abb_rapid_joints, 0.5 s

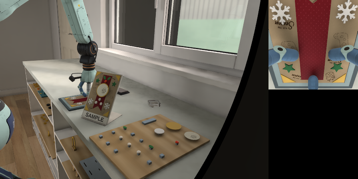R joints -19 38 111 -10 20 -33, 416 154 16, 4 0 -100, 48 88 2, 53, tips 0 -34 135, 31 17 136, -29 17 134. Torso joints 258. Base. Camera 60 -740 373, 55 78 -31, 83 -56 4
MoveAbsJ [-19.2,38.1,111.5,-10.1,20.4,-32.8], vmax, fine, tool0;
g_MoveTo 52.8;
Set_thumb [0.0,-34.3,135.3];
Set_index [30.6,17.4,135.5];
Set_middle [-29.2,16.7,134.4];
Set_torso [257.8];
Set_base [0.0,0.0,0.0];

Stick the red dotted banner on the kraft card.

MoveAbsJ [-19.1,38.1,111.3,-9.9,20.8,-33.0], vmax, fine, tool0;
g_MoveTo 45.6;
Set_thumb [0.0,-30.4,133.8];
Set_index [25.0,14.7,132.6];
Set_middle [-24.7,14.4,132.2];
Set_base [0.0,0.1,0.0];
